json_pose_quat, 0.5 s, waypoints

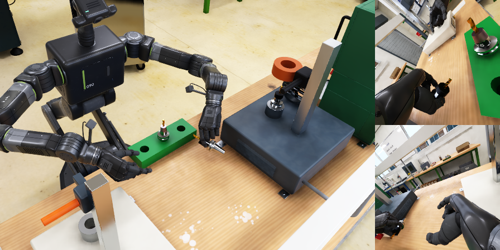R 642 -150 141, 12 89 -43, 99 -14 0, 46, tips 15 5 124, 15 88 126, 6 43 74, -10 40 66, -21 39 60. L 661 133 71, 24 -3 -97, -47 87 -14, 12, tips 16 -30 124, 16 -68 125, 6 -45 63, -10 -43 56, -22 -42 51. Camera 1233 -538 962, -52 51 -68, 66 75 6
{"right": {"position": [0.642, -0.150, 0.141], "rotation": [0.351, -0.639, -0.555, -0.400], "gripper": 0.046, "thumb": [0.015, 0.005, 0.124], "index": [0.015, 0.088, 0.126], "middle": [0.006, 0.043, 0.074], "ring": [-0.010, 0.040, 0.066], "little": [-0.021, 0.039, 0.060]}, "left": {"position": [0.661, 0.133, 0.071], "rotation": [0.114, -0.250, 0.961, -0.044], "gripper": 0.012, "thumb": [0.016, -0.030, 0.124], "index": [0.016, -0.068, 0.125], "middle": [0.006, -0.045, 0.063], "ring": [-0.010, -0.043, 0.056], "little": [-0.022, -0.042, 0.051]}}

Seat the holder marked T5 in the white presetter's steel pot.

{"right": {"position": [0.642, -0.150, 0.140]}, "left": {"position": [0.665, 0.113, 0.086], "rotation": [0.026, -0.371, 0.917, -0.147], "gripper": 0.000, "thumb": [0.020, -0.069, 0.104], "index": [0.022, -0.028, 0.105], "ring": [-0.010, -0.043, 0.055], "little": [-0.021, -0.042, 0.051]}}
